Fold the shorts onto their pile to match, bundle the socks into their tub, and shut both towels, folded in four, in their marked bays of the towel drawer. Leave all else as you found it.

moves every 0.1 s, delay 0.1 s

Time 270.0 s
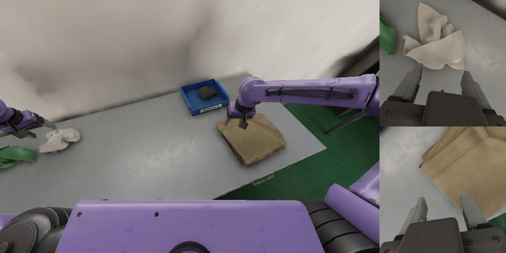C557 R552627336500600508600500498060e611536281 L329630323487598516580501560070e369572236 E500557

R497499502500499500500e499502503 L486500475500496500500 B500500489
R496500502e498503503 L487500477499496500500 B500500491
R496499502500499500500 L489499480500497500500 B500500492
R496500502 L491500483500497500500 B500500494
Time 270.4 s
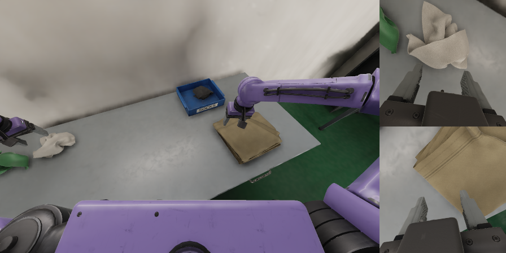C557 R551627336500600508600500499060e610537282 L325630314486598515578501563070e369571230 E500557

R496500502500499500500 L493500487 B500500496
R496500502 L495500489500498500500
R495500502501498500500 L496500491
L497500493
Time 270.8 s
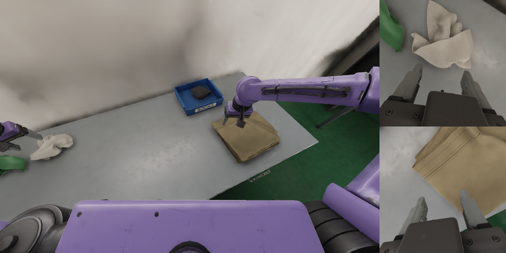C557 R549627337500600508600500500060e609536283 L322630310486598515576501565070e369570227 E500557

R497500501 L497500495500499500500
L498500497
L499500498
hold
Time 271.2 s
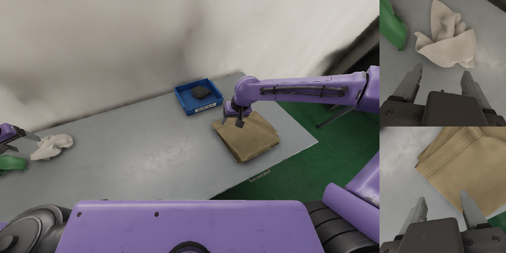C557 R548627337500600509600500501060e609536284 L321630308486598515575501566070e369570226 E500557

hold
L499500501500499500496
L491501507501494502500
L482502514503488504495
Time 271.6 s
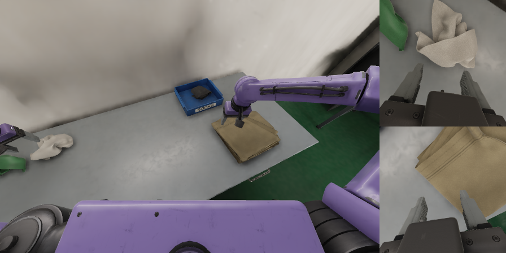C557 R548627337500600509600500501060e609536284 L321630309485598515574501567066e369570227 E500557

L475504519504484505500
L472505521504482506496
L472508520504481506500
L473509519504481506497
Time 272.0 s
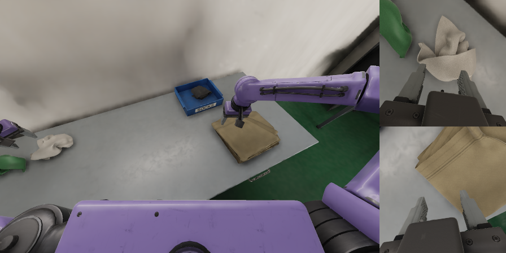C557 R548627337500600509600500501060e609536284 L312631315477596515560502580059e369572235 E500557

L473511517505481506500
L474512516505481506497
L474513515504481507500
L476514515504482507500
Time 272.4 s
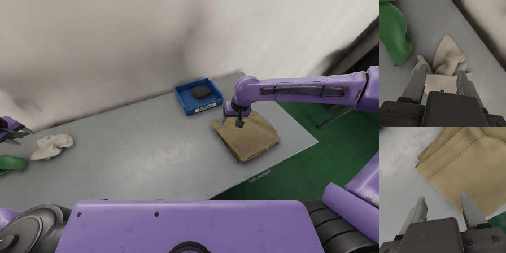C557 R548627337500600509600500501060e609536284 L303635320468594514541500591053e369574245 E500557

L477516515504484506500
L478517514503486506500
L479520513502489506500
L480523512501490505503
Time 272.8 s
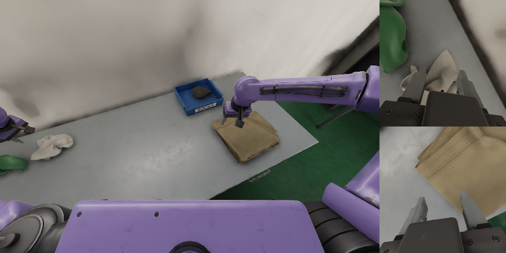C557 R548627337500600509600500501060e609536284 L296641325460591511525499597053e371577256 E500557

L480525511501492505500
L482525510501492505497
L487519506
hold
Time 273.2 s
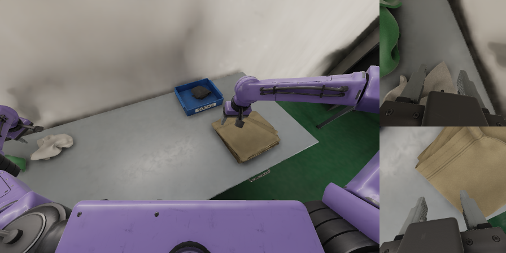C557 R548627337500600509600500501060e609536283 L290649328455589508516499599052e377583271 E500557

hold
hold
hold
hold
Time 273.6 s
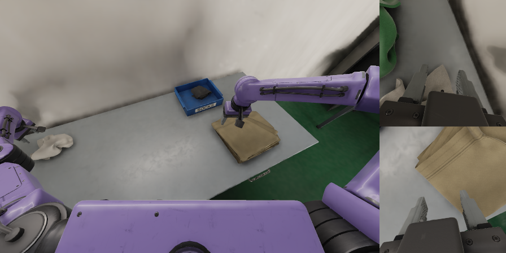C557 R548627337500600509600500501060e609536284 L289650328454588508516499599052e379584273 E500557

hold
hold
hold
L499508500501502504503
L499516501501504507500
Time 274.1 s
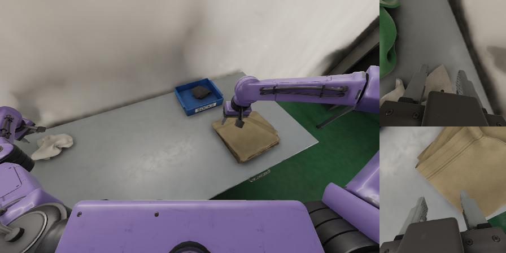C557 R548627337500600509600500501060e609536284 L289650328454588508516499599054e378584272 E500557

L499522501501504507495
L499521501501504506500
L500519500
L500515500
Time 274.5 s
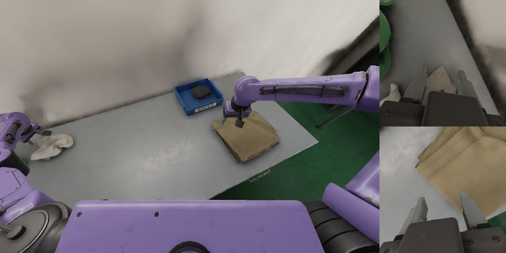C557 R548627337500600509600500501060e609536284 L289657329448584511520500598050e377586269 E500557

L500512499
L499509499
L499506499
hold
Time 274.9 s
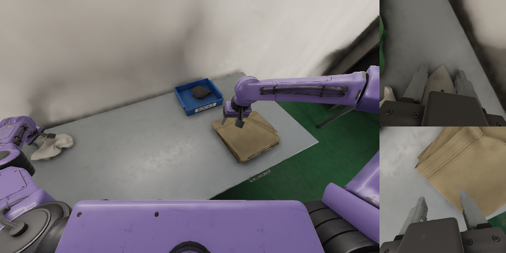C557 R548627337500600509600500501060e609536284 L289661328447584511521500598050e379588271 E500557

hold
hold
L500501500500500500490
L500501500500500500490
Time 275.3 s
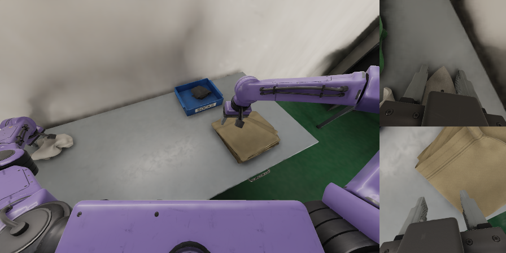C557 R548627337500600509600500501060e609536284 L289661328447584512521500598049e379589271 E500557

L500501500500500500490
L500501500500500500490
L500501500500500500492
hold
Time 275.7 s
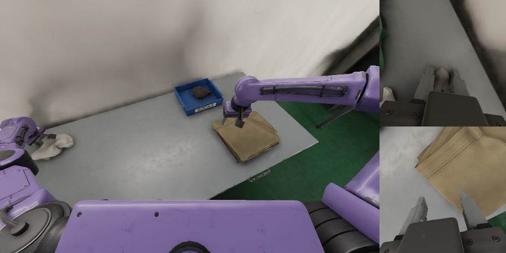C557 R548627337500600509600500501060e609536284 L289661328447584512521500598022e379589271 E500557

L500501500500500500490
L500501500500500500490
L500501500500500500494
L500501500500500500494
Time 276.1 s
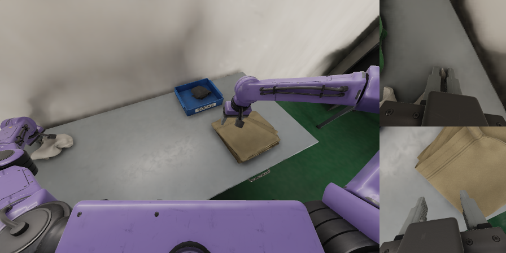C557 R548627337500600509600500501060e609536284 L289661328447584512521500598005e379589271 E500557

hold
hold
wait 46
L502483499
L505464498
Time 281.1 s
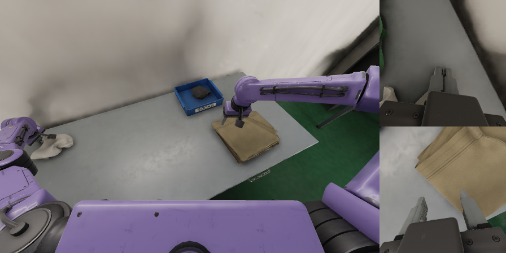C557 R548627337500600509600500501060e609536284 L289660328447584512521500598005e378588270 E500557

L507448496e478468458
L510443494
L512441493500501500500
L513442494500502500500
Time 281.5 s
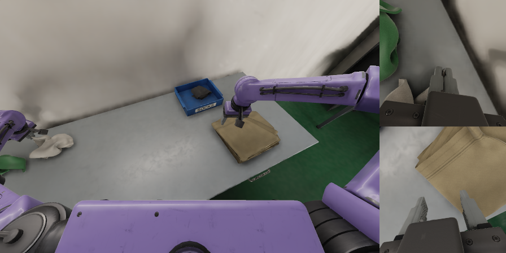C557 R548627337500600509600500501060e609536284 L292643327447584512521500598005e371578257 E500557

L516444495500504500500
L519445496500506501500
L522445496500508501500
L524443496500508501500
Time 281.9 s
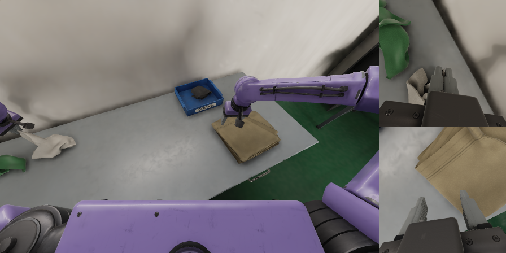C557 R548627337500600509600500501060e609536284 L298625326447583515527500596005e369573245 E500557

L526442496500509501500
L527442497501509501500
L529444498500509501500
L530446498500508501500
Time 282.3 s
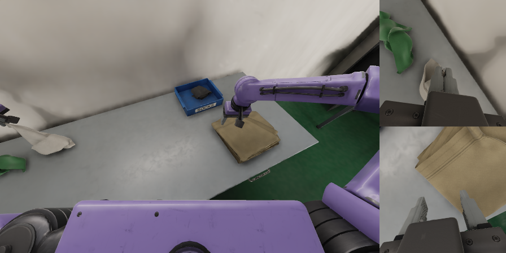C557 R548627337500600509600500501060e609536284 L307606325448583521537499593005e369572237 E500557

L532449498500508501500
L533452498500508500500
L535456498500509500500
L536459497500510500500
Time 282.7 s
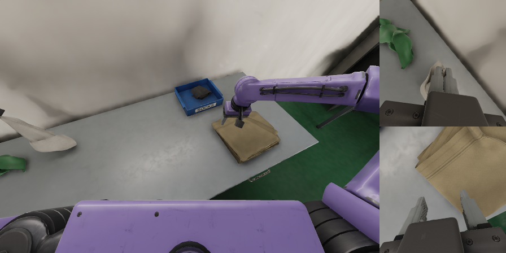C557 R548627337500600509600500501060e609536284 L317590324449582526545500589005e369571234 E500557

L537462498500511501500
L537463498501512501500
L540464500501513501500
L542464500500513500500
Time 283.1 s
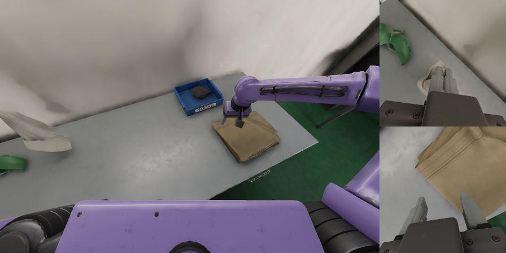C557 R548627337500600509600500501060e609536284 L330578324452581534556499583005e369572232 E500557

L544466500500513500500
L546467500500514500500
L549468500501514500500
L551467500501514500500
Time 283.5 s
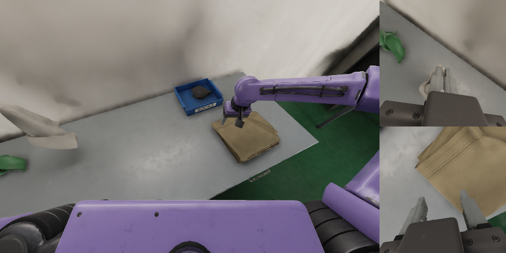C557 R548627337500600509600500501060e609536284 L344567324457581541568499573005e369571232 E500557

L552468500500513500500
L552468500500513501500
L554471500500513501500
L556473501500513500500
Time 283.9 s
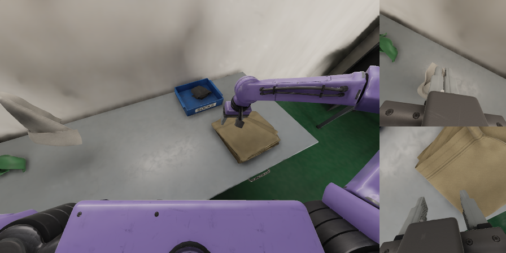C557 R548627337500600509600500501060e609536284 L361557324463580547578500562005e369569237 E500557

L558475501501514500500
L560476501501514500500
L562478500501514500500
L563480499500513500500
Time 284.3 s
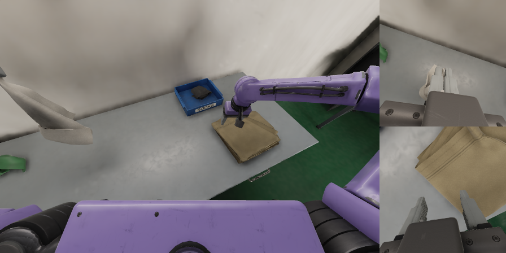C557 R548627337500600509600500501060e609536284 L381549324470579553587499550005e369566244 E500557

L565482499500513500500
L563485500500513501500
L546489500
L525494500500506500500
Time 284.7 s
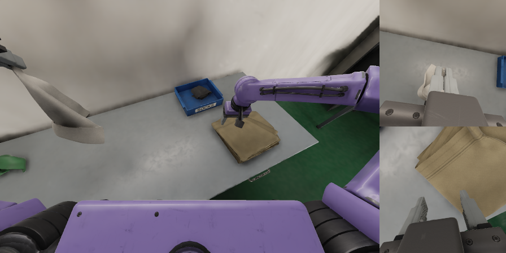C557 R548627337500600509600500501060e609536284 L400544324476579557593501538005e371561252 E500557

L509498499
hold
hold
hold
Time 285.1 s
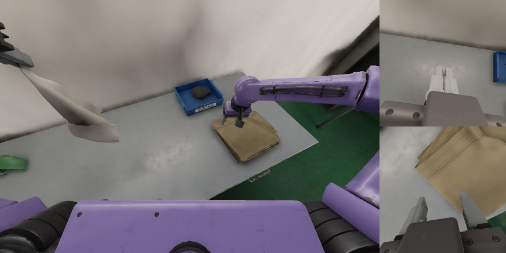C557 R548627337500600509600500501060e609536284 L403544324478579558593500536005e371560253 E500557

hold
hold
hold
hold
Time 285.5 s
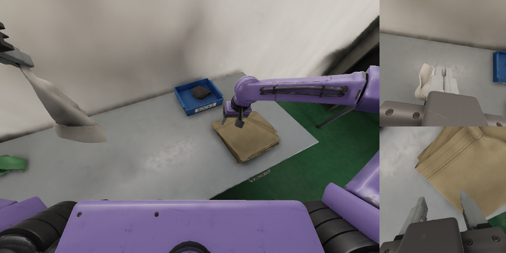C557 R548627337500600509600500501060e609536284 L403544324478579558593500536005e371560253 E500557

hold
hold
hold
hold
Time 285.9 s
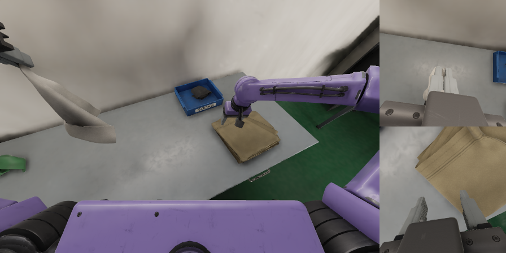C557 R548627337500600509600500501060e609536284 L403544324478579558593500536005e371560253 E500557

hold
hold
hold
hold
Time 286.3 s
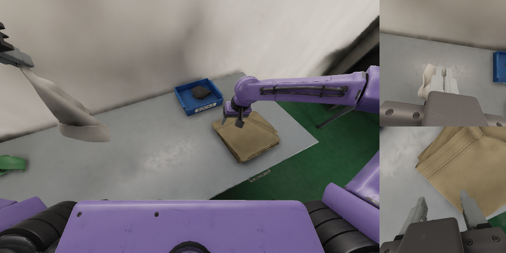C557 R548627337500600509600500501060e609536284 L403544324478579558593500536005e371560253 E500557

hold
hold
hold
hold
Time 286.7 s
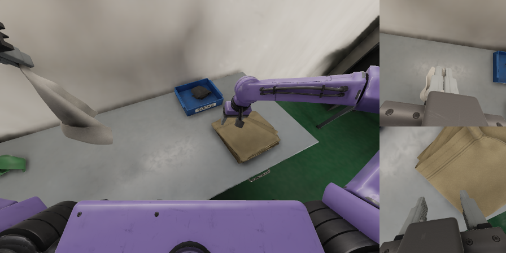C557 R548627337500600509600500501060e609536284 L403544324478579558593500536005e371560253 E500557

hold
hold
hold
hold
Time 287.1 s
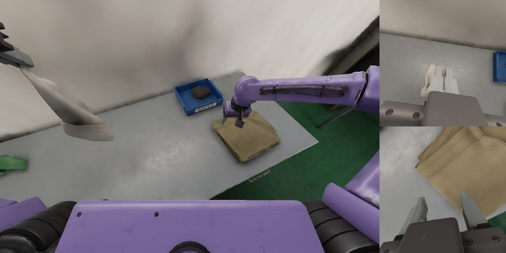C557 R548627337500600509600500501060e609536284 L403544324478579558593500536005e371560253 E500557

hold
hold
hold
hold
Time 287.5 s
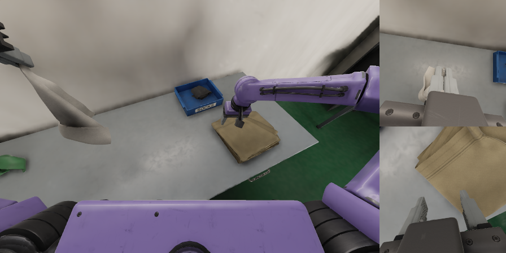C557 R548627337500600509600500501060e609536284 L403544324478579558593500536005e371560253 E500557

hold
hold
hold
hold
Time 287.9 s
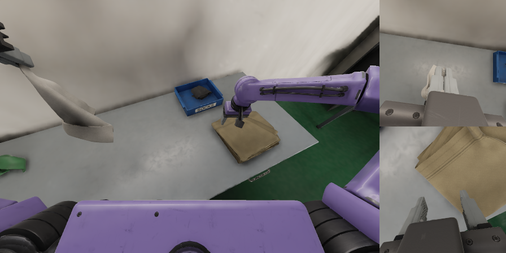C557 R548627337500600509600500501060e609536284 L403544324478579558593500536005e371560253 E500557

hold
hold
hold
hold
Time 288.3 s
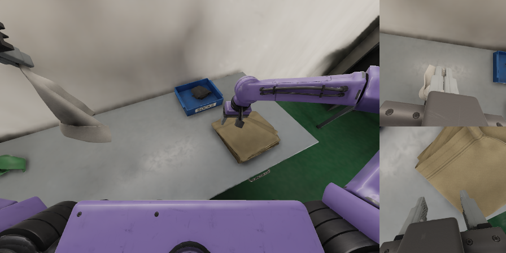C557 R548627337500600509600500501060e609536284 L403544324478579558593500536005e371560253 E500557

hold
hold
hold
hold
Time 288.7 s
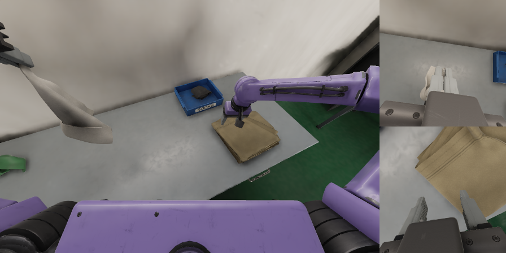C557 R548627337500600509600500501060e609536284 L403544324478579558593500536005e371560253 E500557

hold
hold
hold
hold
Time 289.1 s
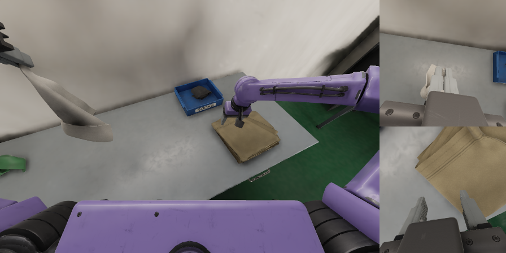C557 R548627337500600509600500501060e609536284 L403544324478579558593500536005e371560253 E500557

hold
hold
hold
hold
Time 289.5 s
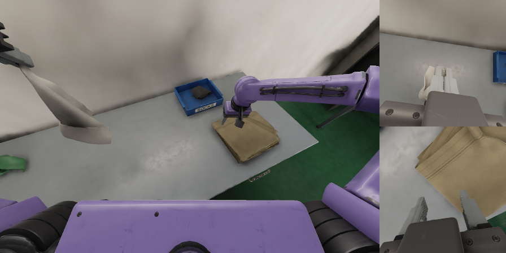C557 R548627337500600509600500501060e609536284 L403544324478579558593500536005e371560253 E500557

hold
hold
hold
B497500503
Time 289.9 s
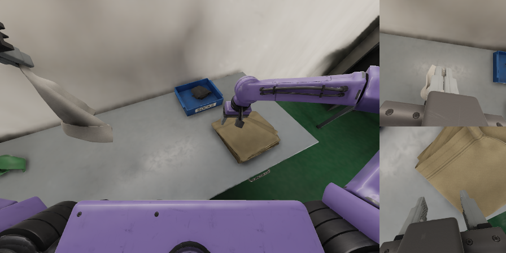C557 R548627337500600509600500501060e609536284 L403544324478579558593500536005e371560253 E500557

B490500514
B479499530
R498498497 L498498495 B468499546
B459498557
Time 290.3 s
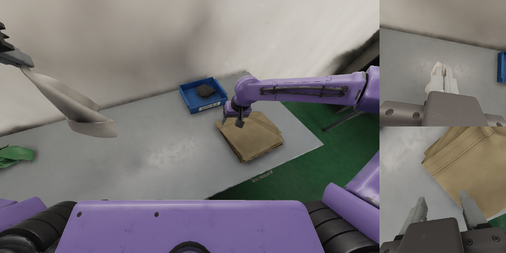C557 R548627337500600508600500501060e608536282 L402544324478579557593500536005e371560251 E500557

B453497566
R499499499 B449497573
L501499499500499500500 B448497572
B450497570
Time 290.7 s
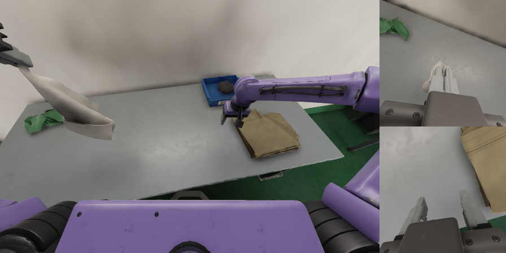C557 R548627337500600509600499501060e609536284 L402544324478579557593500536005e372560253 E500557

B454497565
B461498555
R502501501 B470498541
L503501504 B480499527
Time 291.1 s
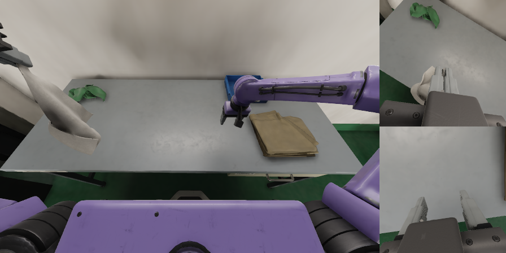C557 R548626338501600509600499501060e609536285 L402543324478579558593499536005e372560254 E500557

hold
R503502502 L503501505
L502501505
hold
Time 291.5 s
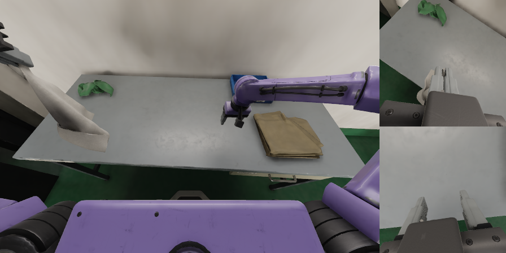C557 R548627337500600509600500501060e608536283 L403543324478579557593500536005e371560253 E500557

hold
R499498498
hold
hold
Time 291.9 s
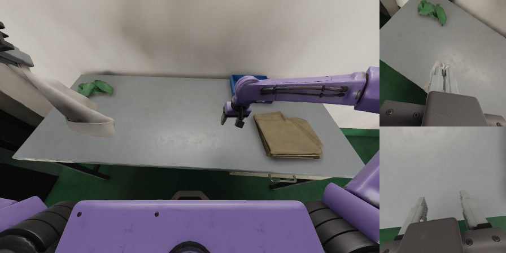C557 R548627337500600509600500501060e609536284 L403543324478579557593500536005e371560254 E500557

hold
hold
hold
hold
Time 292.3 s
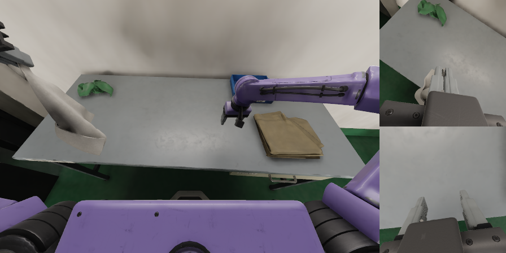C557 R548627337500600509600500501060e609536284 L403543324478579557593500536005e371560253 E500557

hold
hold
hold
L514501510501503500500
